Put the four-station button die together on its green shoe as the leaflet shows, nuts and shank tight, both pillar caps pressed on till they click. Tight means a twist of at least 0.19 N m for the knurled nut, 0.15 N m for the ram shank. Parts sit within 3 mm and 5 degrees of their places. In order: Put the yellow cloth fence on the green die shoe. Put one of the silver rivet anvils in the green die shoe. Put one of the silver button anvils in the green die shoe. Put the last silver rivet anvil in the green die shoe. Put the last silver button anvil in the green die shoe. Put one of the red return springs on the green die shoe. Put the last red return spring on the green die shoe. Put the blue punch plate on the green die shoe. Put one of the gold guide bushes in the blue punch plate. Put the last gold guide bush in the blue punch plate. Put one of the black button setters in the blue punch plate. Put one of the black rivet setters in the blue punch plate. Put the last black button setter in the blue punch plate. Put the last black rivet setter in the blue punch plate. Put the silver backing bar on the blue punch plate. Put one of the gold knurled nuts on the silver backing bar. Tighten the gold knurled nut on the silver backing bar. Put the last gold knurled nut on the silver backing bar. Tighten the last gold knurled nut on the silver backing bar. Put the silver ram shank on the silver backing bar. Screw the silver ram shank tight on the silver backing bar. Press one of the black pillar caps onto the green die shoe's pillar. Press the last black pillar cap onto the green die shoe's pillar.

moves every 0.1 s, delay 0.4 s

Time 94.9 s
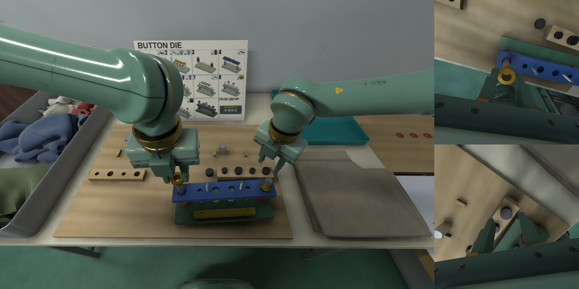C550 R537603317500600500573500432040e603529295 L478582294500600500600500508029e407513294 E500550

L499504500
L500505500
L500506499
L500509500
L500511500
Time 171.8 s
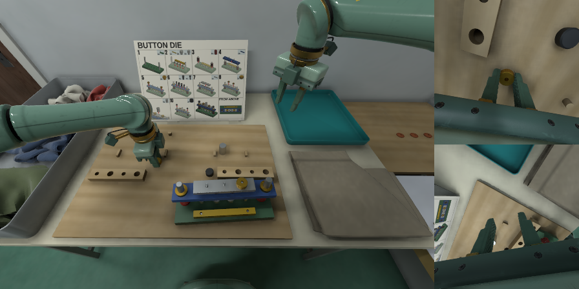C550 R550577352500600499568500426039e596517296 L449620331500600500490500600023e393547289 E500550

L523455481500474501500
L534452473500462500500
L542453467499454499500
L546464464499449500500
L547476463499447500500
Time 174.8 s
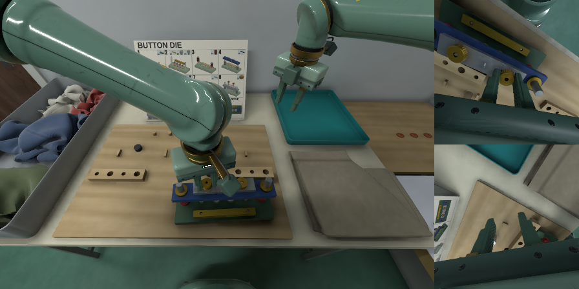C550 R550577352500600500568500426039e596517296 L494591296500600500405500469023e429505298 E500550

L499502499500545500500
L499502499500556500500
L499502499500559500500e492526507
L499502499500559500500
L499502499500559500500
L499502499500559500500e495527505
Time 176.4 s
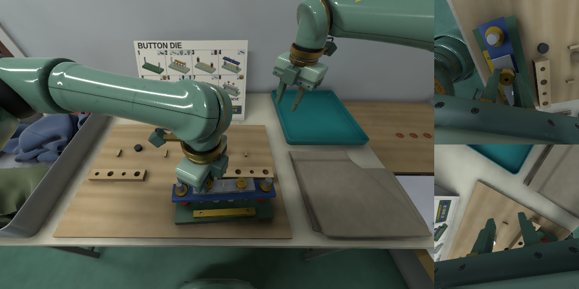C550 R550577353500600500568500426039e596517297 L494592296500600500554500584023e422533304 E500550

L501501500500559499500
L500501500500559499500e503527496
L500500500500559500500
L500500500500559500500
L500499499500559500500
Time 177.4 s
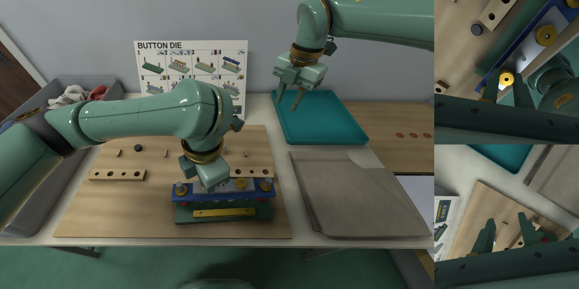C550 R550577352500600500568500426039e596517297 L494592296500600500541500409023e425556302 E500550

L500499499500500500500
L500499499500476500500
L500499500500453500500
L500499500500441500500
L499499500500439499500e495478503
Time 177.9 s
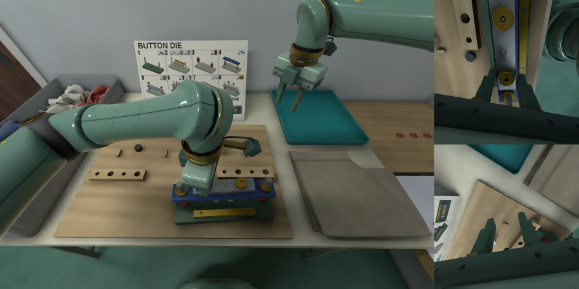C550 R550577353500600500568500426039e596517297 L494592296500600500478500402034e425557302 E500550

L499499499500439499500
L499499499500440500500
L500499499500440500500e499477501
L501499499500440500500
L500500499500440500500
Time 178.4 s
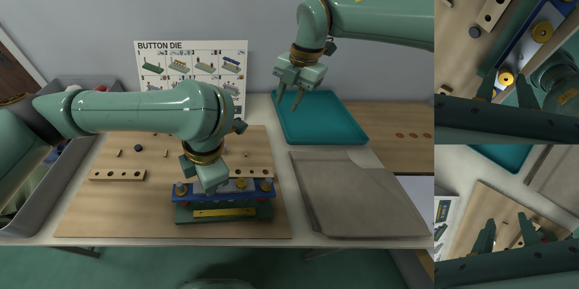C550 R550577352500600500568500426039e596517297 L494592296500600500553500415034e423548303 E500550

L500500500500439500500
L500499500500439500500
L500499499500440500500e501478498
L499499499500440500500
L500499499500440500500
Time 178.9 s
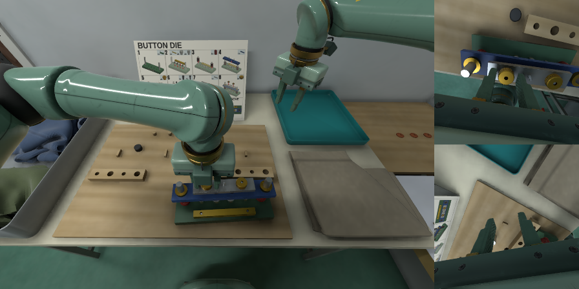C550 R550577352500600500568500426039e596517297 L494592296500600500600500510034e423535304 E500550

L500499499500440499500
L500499500500440499500
L500499500500439500500
L500499500500439500500e507478495
L500499500500440500500
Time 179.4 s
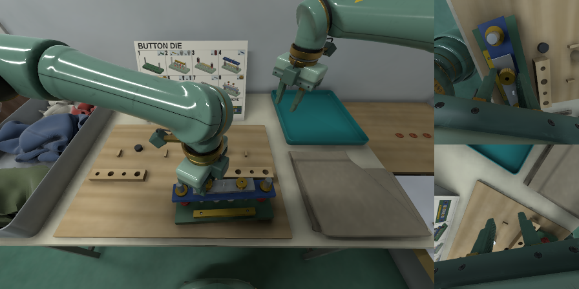C550 R550577353500600500568500426039e596517297 L494592296499600500536500593034e424523303 E500550

L500500500499440500500
L500499499500440500500
L500499499500440500500
L500499499500440500500
L499500500500442500500
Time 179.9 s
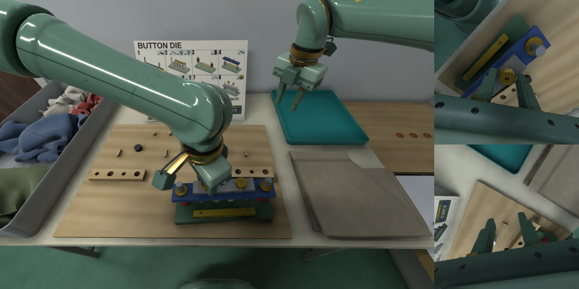C550 R550577352500600499568500426039e596517297 L494592296500600500432500574034e427510300 E500550

L499500500500457499500
L500499499500475499466
L500499499500489500500
hold
hold
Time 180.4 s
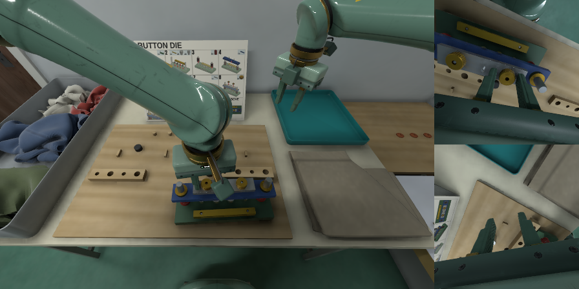C550 R550577352500600499568500426039e596517297 L494592296499600500404499474034e434497295 E500550

hold
hold
L500499499500525500500
L500499499500549500500
L500499500500560500500
L500500500500560500500
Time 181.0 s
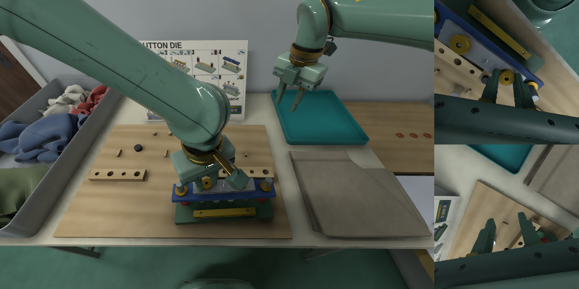C550 R550577352500600500568500426039e596517297 L494592296500600500412500452024e435495293 E500550

L500500500500560500500
L500500500500560500500
L500500500500561500500
L500500499500561500500
L500500499500560500500
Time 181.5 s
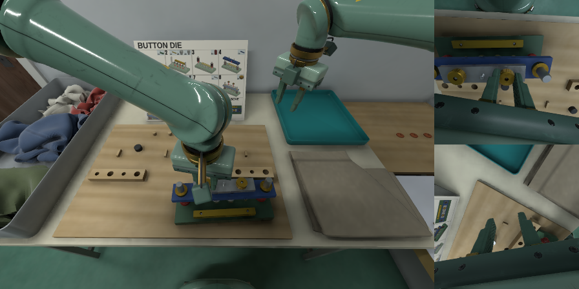C550 R550577352500600500568500426039e596517297 L494592296500600500404500528023e430504298 E500550

L500499499500560500500e492528506
L501499499500561500500
L501499499500561500500
L501499499500560500500
L501499499500560500500
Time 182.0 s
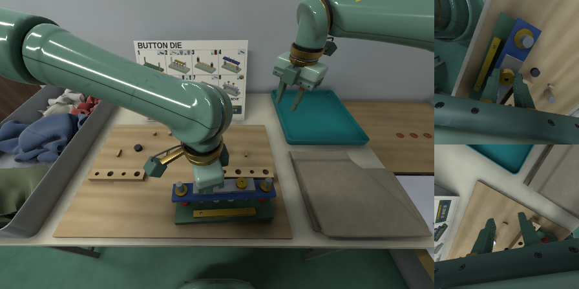C550 R550577352500600500568500426039e596517296 L494592296500600500482500598023e425516301 E500550

L500499499500561500500
L500499499500561500500
L500499499500560500500
L500499499500560500500e501525500
L500499499500561500500
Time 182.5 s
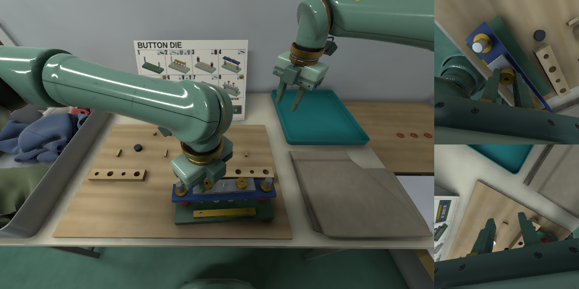C550 R550577352500600500568500426039e596516296 L494591296500600500580500560023e423529303 E500550

L499499499500561500500
L499499499500560500500e503523498
L500499499500560500500
L500500499500560500500
L500500499500558500500e506523496
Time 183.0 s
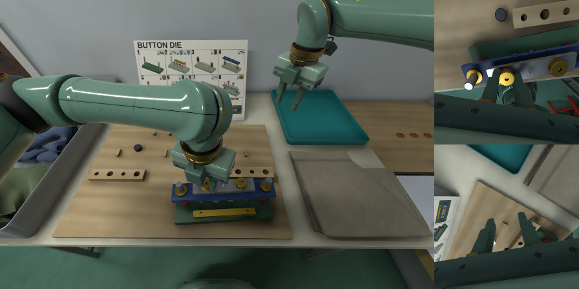C550 R550577352500600499568500426039e596516296 L494591296500600500589500455023e422542303 E500550

L500500499500543500500
L500500499500526500514
L500500499500511500511
L500500499500499500500
L500500500500476500500
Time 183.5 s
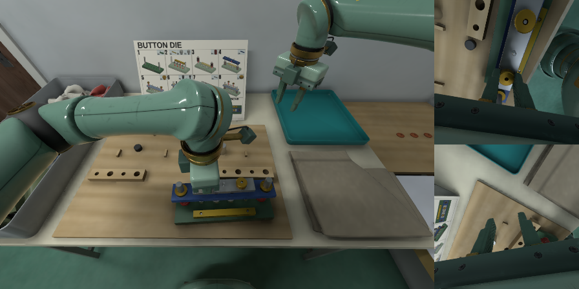C550 R550577352500600500568500426039e596516296 L494592296500600500501500400023e424554302 E500550

L500499500500453500500e496483503
L500499499500441500500
L500499499500439500500
L500499500500440500500e496477503
L500499500500440500500
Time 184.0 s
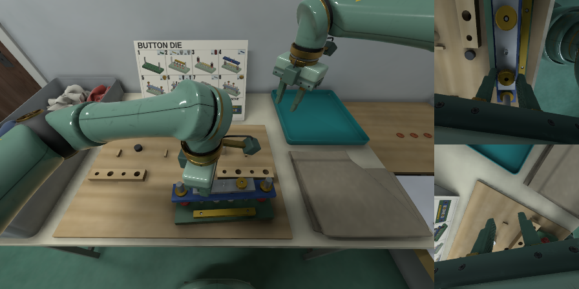C550 R550577352500600499568500426039e596517297 L494592296500600500491500400034e424555302 E500550

L500499500500439500500
L500499500500439500500
L499499499500440500500e498480499
L499500499500440500500
L500500499500440500500
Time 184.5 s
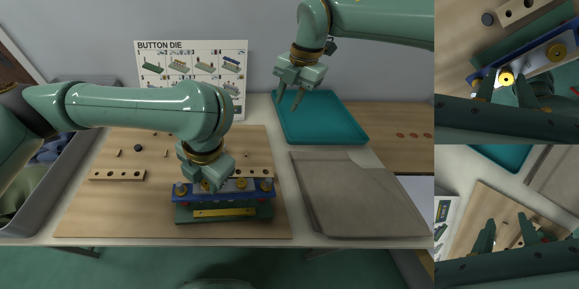C550 R550577352500600499568500426039e596517296 L494592296500600500584500446034e423543303 E500550

L501499499500440500500
L501498499500440500500
L500499499500439500500
L500499499500439500500e503479497
L500499499500440500500
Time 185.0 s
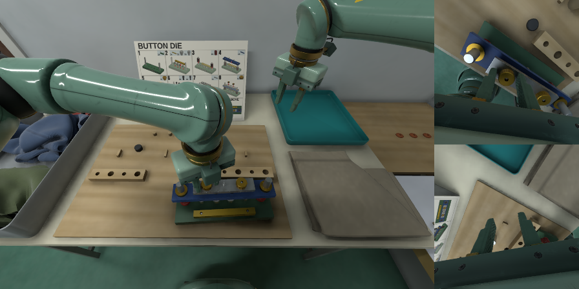C550 R550577353500600500568500426039e596517297 L494592296500600500586500552034e423531304 E500550

L500499499500440500500
L500499499500440500500
L500499499500440500500
L500499499500440500500
L500499500500439500500
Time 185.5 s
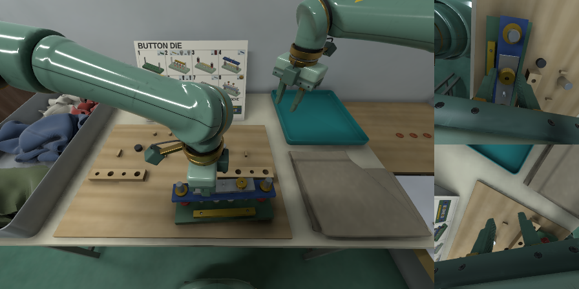C550 R550577353500600499568500426039e596517297 L494592296500600500492500600034e425518302 E500550

L500499500500439500500
L500499499500440500500
L500499499500443500500
L500499500500458500500
L500499500500475499466
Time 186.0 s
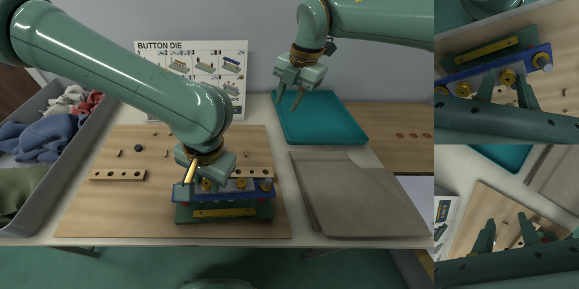C550 R550577353500600499568500426039e596517297 L494592296500600500407500537034e430505298 E500550

L500499500500489499500
L500500499500496500500
hold
hold
hold
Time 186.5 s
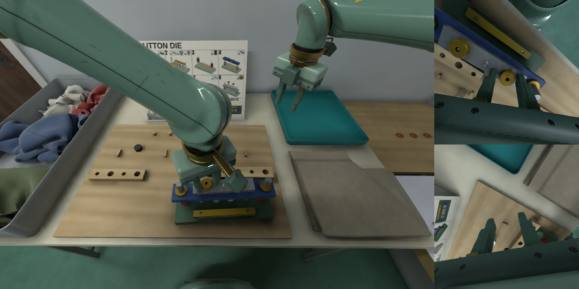C550 R550577353500600500568500426039e596517297 L494592296500600500411500455024e435495294 E500550

L500499500500525500500
L500499500500550500500
L500499500500560500500
L500499500500561500500
L500499500500561499500
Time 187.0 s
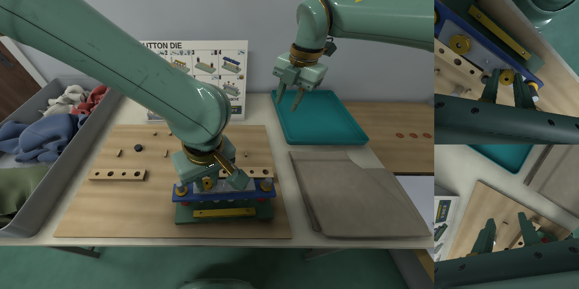C550 R550577353500600500568500426039e596517297 L494592296500600500411500454024e436495293 E500550

L500500500500560499500
L500500500500560500500
L500500499500560500500e491526507
L500500499500560500500
L501500499500561500500
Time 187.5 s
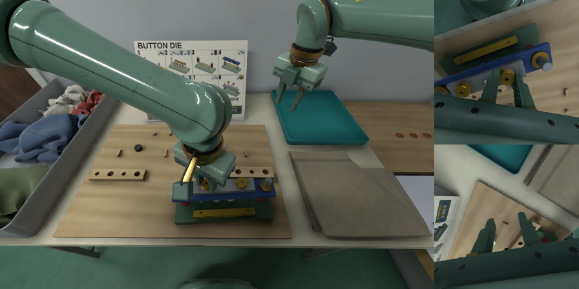C550 R550577353500600500568500426039e596517297 L494592296500600500419500558024e428507299 E500550

L501500499500561500500
L500500499500560500500e495526504
L500500499500560500500
L500500499500561500500
L500501499500561500500
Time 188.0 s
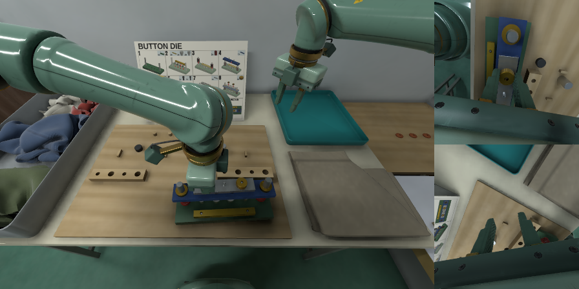C550 R550578353500600500568500426039e596517297 L494592296500600500516500599024e424520302 E500550

L500501499500561500500
L500500499500560500500e499526501
L500500499499560500500
L500500499500561500500
L500500499500561500500
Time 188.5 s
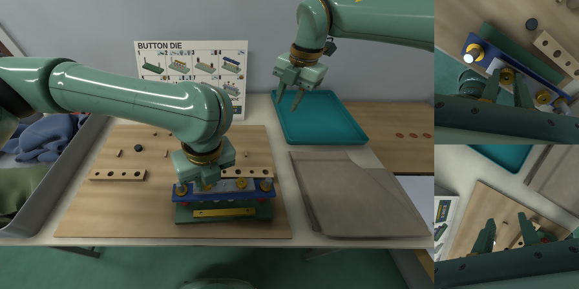C550 R550577353500600500568500426039e596517297 L494592296500600501595500530023e422532304 E500550

L500500499500560500500e503525498
L500500499500560500500
L501500499500561500500
L501500499500558500500
L501500499500543500500e504519496
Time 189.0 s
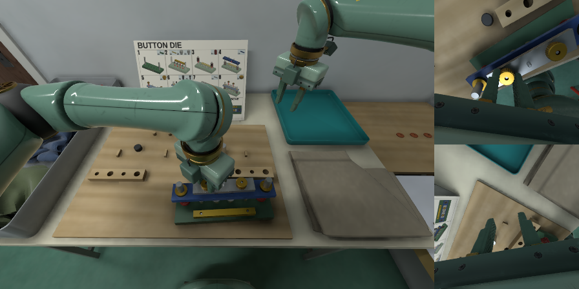C550 R550577352500600500568500426039e596517297 L494592296500600500570500428023e422544303 E500550

L501500499500525500514
L500500499500511500511
L500500499
hold
L500500499499496500500
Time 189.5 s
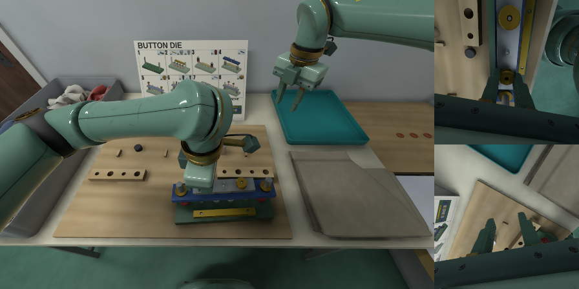C550 R550577353500600500568500426039e596517297 L494592296500600500484500401024e425555302 E500550

L500500499500476500500
L500500500500453500500
L500499500500442500500e495479504
L500499500500439500500
L500499499500439500500
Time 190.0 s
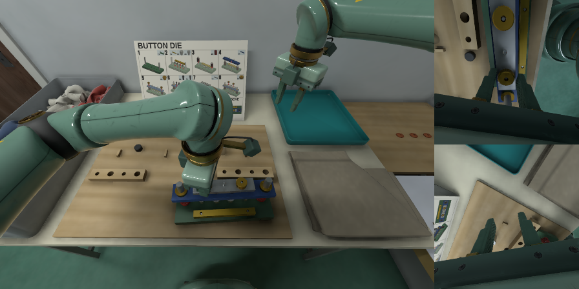C550 R550577353500600500568500426039e596517297 L494592296500600500484500401034e425557302 E500550

L500499499500440500500e496478502
L499499499500440500500
L500500499500439500500
L500499499500440500500
L500499499500440500500e500479499
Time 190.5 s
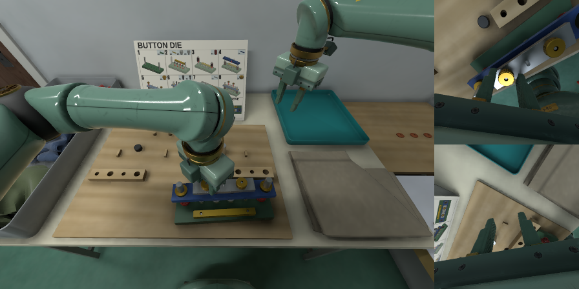C550 R550577352500600499568500426039e596517296 L494592296500600500578500438034e423545303 E500550

L500499500500440500500
L500499500500440500500
L500499499500440500500
L500499499500439500500
L500500500500439500500
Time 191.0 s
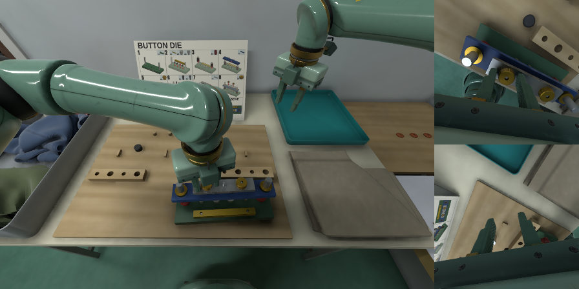C550 R550577353500600500568500426039e596517297 L494592296500600500591500542034e422533304 E500550

L500500500500440500500e503481497
L500499500500440500500
L500499499500440500500
L500498499500439500500
L500499499500440500500
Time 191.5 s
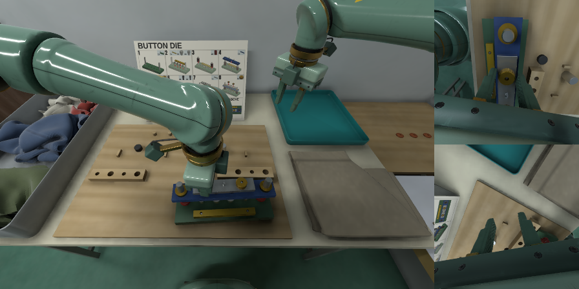C550 R550577353500600500568500426039e596517297 L494592296500600500503500600034e424521302 E500550

L500499499500440500500
L500499499500440500500
L500499499500439500500
L500500499500442499500
L500500500500458499500
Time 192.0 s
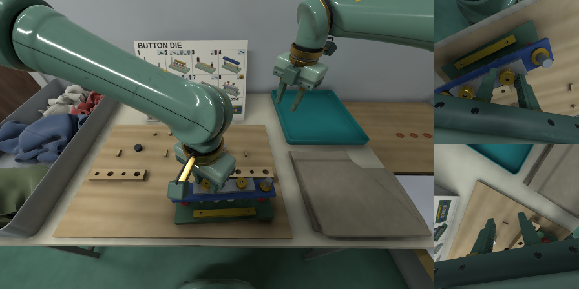C550 R550577352500600500568500426039e596517297 L494592296500600500412499548034e428508299 E500550

L500499500500475500466
L500499500500489500500
hold
L500499500500500500500
hold
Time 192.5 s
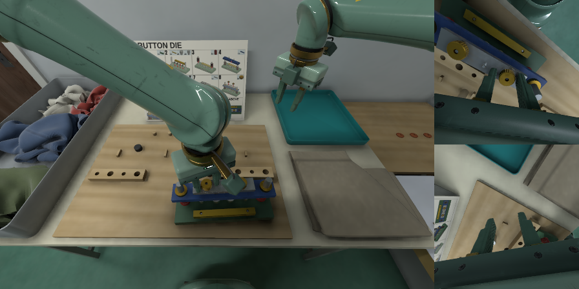C550 R550577352500600500568500426039e596517297 L494592296500600500410500457033e434496294 E500550

hold
L500499499500525500500
L500499499500549500500
L500499500500560500500
L500500500500561500500
L500500499500560500500
L500500500500560499500
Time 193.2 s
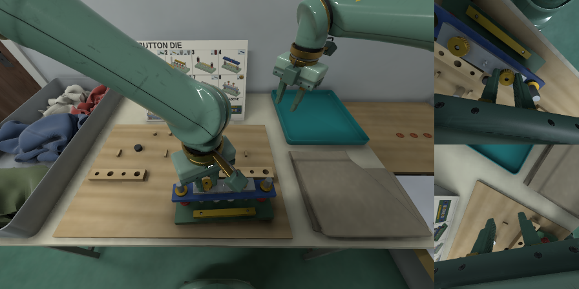C550 R550577352500600500568500426039e596517297 L494592296500600500407500464024e434497295 E500550

L500500500500561500500
L500500500500561500500
L500499500500560500500
L500499500500560500500e494525505
L500499499500561500500
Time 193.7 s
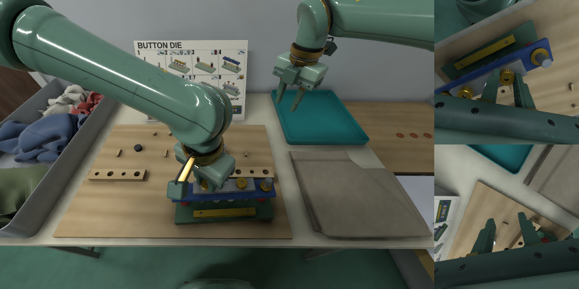C550 R550577352500600500568500426039e596517296 L494592296500600500425500566024e427510300 E500550

L500500499500561500500
L501500499500560500500
L501500499500560500500
L501500499500561500500e499526502
L501499499500561500500
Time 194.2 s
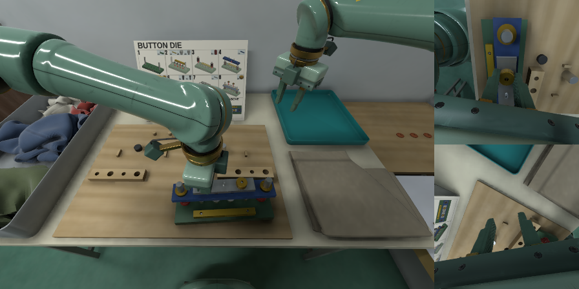C550 R550577352500600500568500426039e596517296 L494592296500600500526500596023e423522302 E500550

L500500499500560500500
L500500499500560500500
L500500499500561500500e501525499
L500499500500561500500
L500499500500560500500
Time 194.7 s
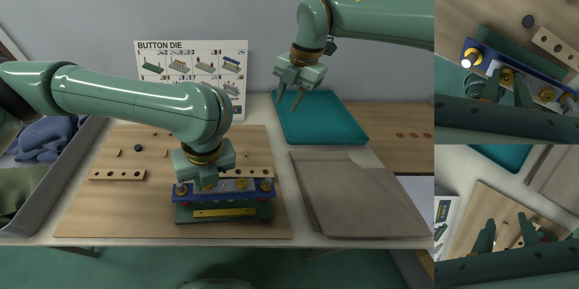C550 R550577352500600499568500426039e596517296 L494592296500600500598500519023e422535303 E500550

L500499500500560500500e504525497
L500499499500560500500
L500499499500558500500
L500499499500543500500
L501499499500525500515
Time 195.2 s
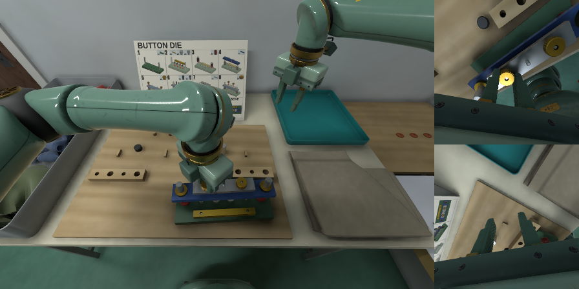C550 R550577352500600500568500426039e596517297 L494592296500600500561500421023e423547303 E500550

L501499499500511500511
L500500499
hold
L500500499500496500500
L500499499500476500500e498493502
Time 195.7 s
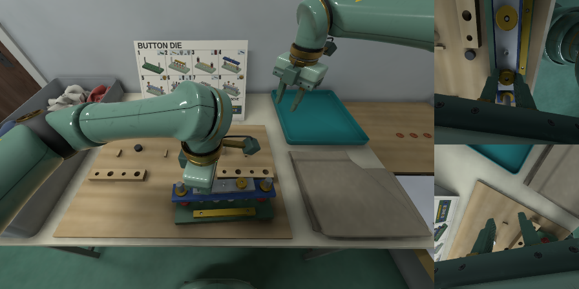C550 R550577353500600500568500426039e596517297 L494592296500600500481500402038e425556302 E500550

L499499499500453500500
L499500500500441500500
L500500500500440500500e496478503
L500499500500440500500
L500499499500439500500
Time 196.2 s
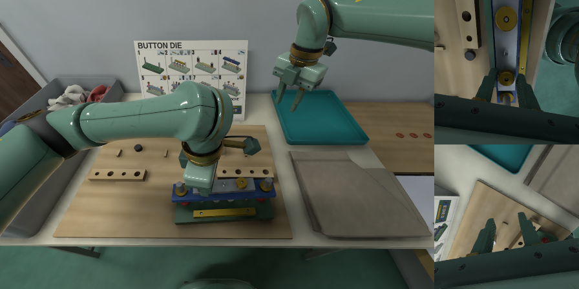C550 R550577352500600499568500426039e596517297 L494592296500600500491500400034e425555302 E500550

L500499499500439500500e498478501
L500499499500440500500
L500499500500440500500
L500499500500440500500
L500499500500440500500
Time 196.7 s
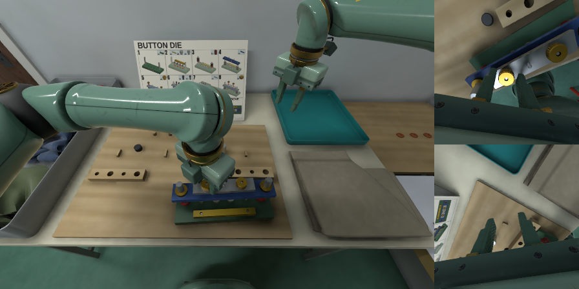C550 R550577352500600499568500426039e596517296 L494592296500600500585500447034e423543303 E500550

L500499499500439500500e502480499
L500499499500439500500
L500499499500440500500
L500499499500440500500
L500499499500440500500
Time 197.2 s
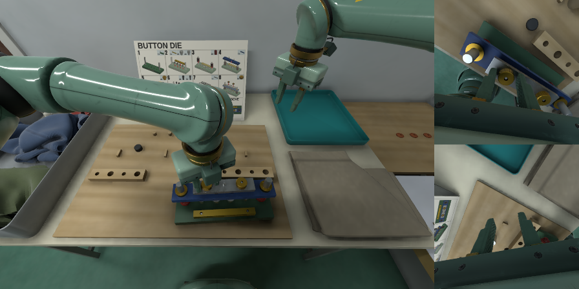C550 R550577353500600499568500426039e596517297 L494592296500600500586500551034e423530303 E500550

L500499499500440500500
L500499500500440500500
L500499500500439500500
L500499499500439500500e507480494
L500500499500440500500
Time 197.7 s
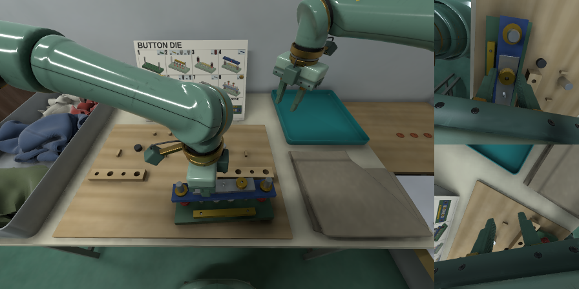C550 R550577352500600500568500426039e596517297 L494592296500600500492500600034e425518302 E500550

L500500499500440500500
L500499499500440500500
L500499500500443500500
L500499500500457500500
L500499500500474499466
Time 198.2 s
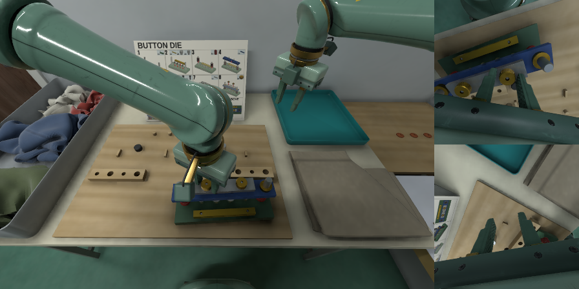C550 R550577352500600500568500426039e596517297 L494592296500600500407500537034e429506299 E500550

L500499499500489499500
L500499499500497500500
hold
hold
hold
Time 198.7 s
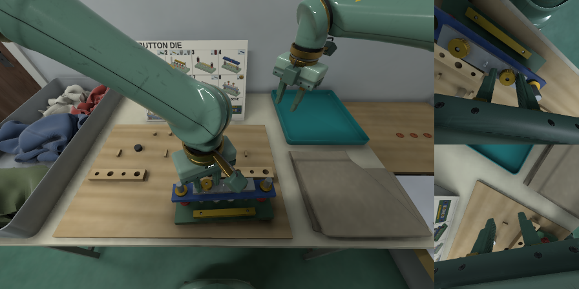C550 R550577352500600499568500426039e596517297 L494592296500600500411500454025e435496294 E500550

L500500500500523500500
L500500500500546500500
L500500500500557500500
L499500500500558500500
L500500499500557500500
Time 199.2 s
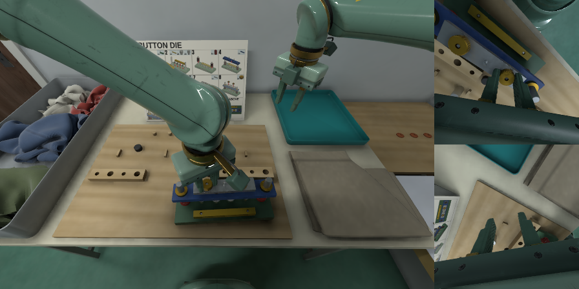C550 R550577352500600500568500426039e596517297 L494592296500600500411500455024e435496294 E500550

L500500499500557500500
L500500499500557499500
L500500499500557499500
L500500499500557500500
L501500499500557500500
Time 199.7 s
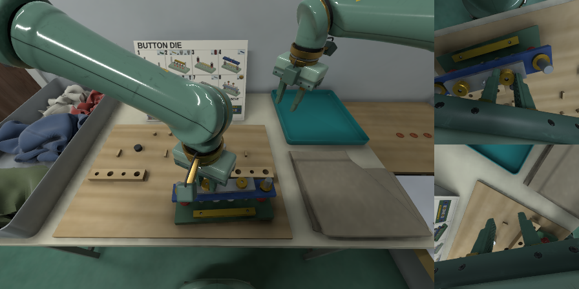C550 R550577352500600500568500426039e596517296 L494592296499600500415499552024e429507299 E500550

L501500499500556500500
L500500499500557500500
L500500499500557500500
L500500499500557500500e497525503
L500500498500557500500
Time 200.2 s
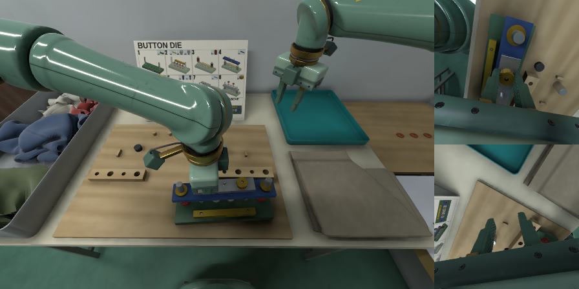C550 R550577352500600500568500426039e596517296 L494592296500600500502500600024e425518302 E500550

L500500498500557500500
L500500499500557500500
L500500499500557500500
L500500499500556500500e500524499
L500500499500556500500
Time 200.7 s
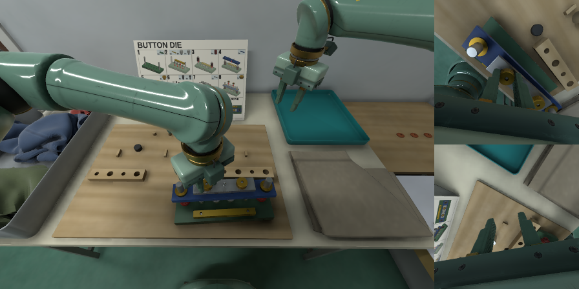C550 R550577352500600499568500426039e596517296 L494592296500600500587500548023e423530303 E500550

L500500499500557500500
L500500499500556500500
L500500500500542500500
L500500499500526500500e502513499
L500500499500512500500
